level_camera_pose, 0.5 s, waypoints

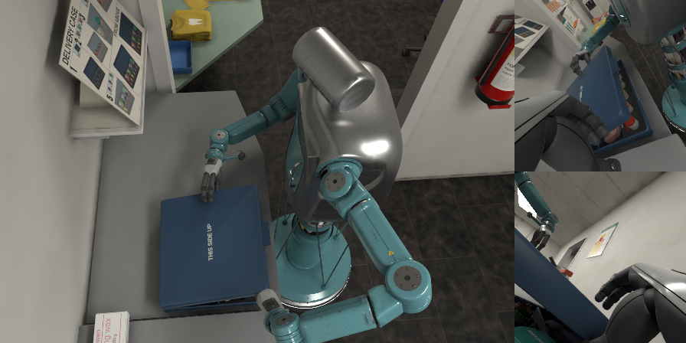R -98 1349 756, 0 53 -85, -26 -82 -51, 56, tips 15 11 124, 21 83 125, 4 82 125. L 78 1251 355, 0 100 0, 42 0 -91, 31, tips 15 -24 124, 21 -70 125, 4 -69 125. Base. Camera 1454, 3 84 54, 100 -4 0
R476837439500553415474418449056t500500500i500500500m500500500 L519813339500600500542500409031t500500500i500500500m500500500 B500500500

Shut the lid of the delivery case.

R476838439499553415476418448053t500503500i500500501m500500501 Li501500500
